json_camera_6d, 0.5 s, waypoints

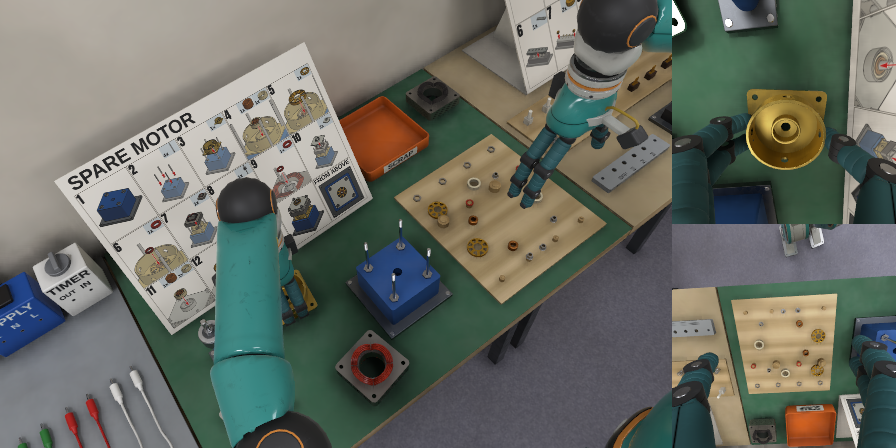R 309 -79 725, 11 56 82, -82 52 -24, 126, tips 0 -75 145, 12 74 146, -12 74 146. L -82 110 841, 12 56 82, -44 -71 55, 65, tips 0 44 146, 12 -38 146, -12 -38 146. Base. Camera 778, -11 -56 -82
{"right": {"position": [0.309, -0.079, 0.725], "rotation": [0.563, 0.645, -0.517, -0.819, 0.520, -0.244], "gripper": 0.126, "thumb": [0.000, -0.075, 0.145], "index": [0.012, 0.074, 0.146], "middle": [-0.012, 0.074, 0.146]}, "left": {"position": [-0.082, 0.110, 0.841], "rotation": [-0.891, 0.424, -0.165, -0.440, -0.711, 0.549], "gripper": 0.065, "thumb": [0.000, 0.044, 0.146], "index": [0.012, -0.038, 0.146], "middle": [-0.012, -0.038, 0.146]}, "base": [0.000, 0.000, 0.000]}

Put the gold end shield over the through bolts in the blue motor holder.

{"right": {"position": [0.309, -0.079, 0.725], "rotation": [0.563, 0.645, -0.517, -0.819, 0.520, -0.243], "gripper": 0.126, "thumb": [0.000, -0.075, 0.145], "index": [0.012, 0.073, 0.147], "middle": [-0.012, 0.073, 0.147]}, "left": {"position": [-0.005, 0.025, 0.729], "rotation": [-0.848, 0.485, -0.213, -0.518, -0.671, 0.530], "gripper": 0.051, "thumb": [0.000, 0.030, 0.144], "index": [0.012, -0.027, 0.145], "middle": [-0.012, -0.027, 0.145]}, "base": [0.000, 0.000, 0.000]}
